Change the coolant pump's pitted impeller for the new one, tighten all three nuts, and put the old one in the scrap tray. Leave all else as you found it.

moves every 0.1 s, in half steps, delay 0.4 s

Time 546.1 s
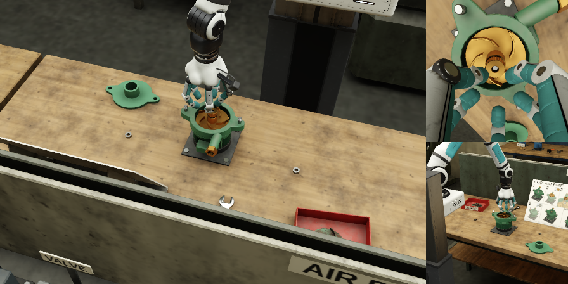C550 R495735486500600500401500514046t500469646i529490646m519524646r483526647l473487646e536588527

R409500568501464502500
R410502566501464502500
R408502567501464502500i501500500
R412508569501462502500
R416522569501458502500
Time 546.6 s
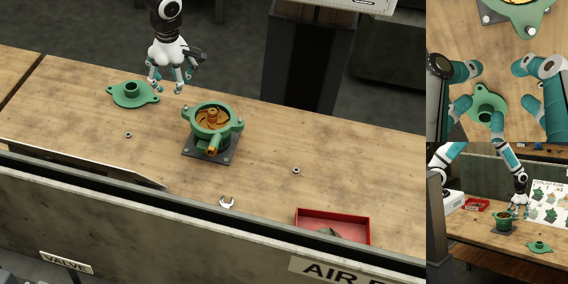C550 R471734504501600500402501481062t500461647i537488646m523531646r477532647l463488646e524591536

R430542558501458502500
R458568537501460502500
R483578515501466502500
R497568504501474502500
R504542498499484503500
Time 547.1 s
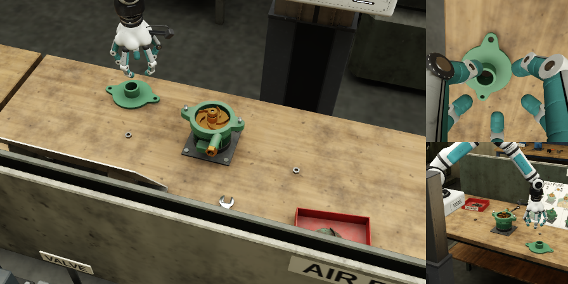C550 R446737523500600500415500447063t500461647i538488646m523531646r477532647l462488646e511600545

R504518498
hold
R503496501500500500500
hold
hold
